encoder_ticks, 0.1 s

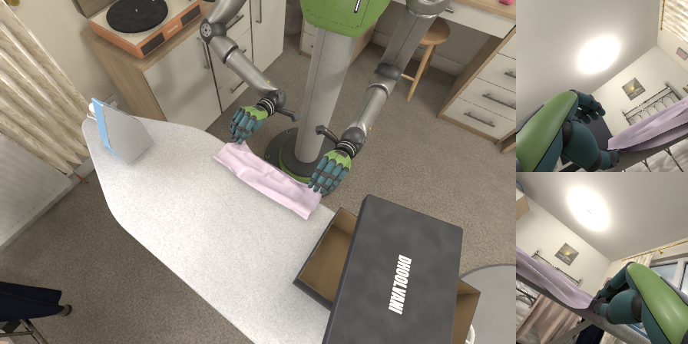R joints 35 29 -91 98 -69 -90 109, 524 -89 885, 92 -11 -39, 38 -4 92, 0, tips 14 40 125, 20 51 126, 4 46 125, -13 47 122, -28 49 109. L joints -8 -1 -1 101 -22 14 22, 568 181 914, 93 -9 -36, -36 3 -93, 60, tips 15 -10 125, 21 -84 125, 4 -85 126, -12 -85 121, -26 -84 111. Camera 900 217 1588, -39 -25 -89, -51 86 -2
2443,2380,1015,3162,1264,1029,3283,0,14,40,125,20,51,126,4,46,125,-13,47,122,-28,49,109,1957,2039,2042,3196,1801,2204,2300,60,15,-10,125,21,-84,125,4,-85,126,-12,-85,121,-26,-84,111

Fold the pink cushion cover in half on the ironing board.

2443,2380,1014,3162,1263,1028,3283,0,16,58,119,20,40,122,5,43,123,-13,47,122,-28,49,109,1957,2039,2042,3196,1801,2204,2300,61,15,-10,125,21,-84,125,4,-86,126,-12,-85,121,-27,-88,109
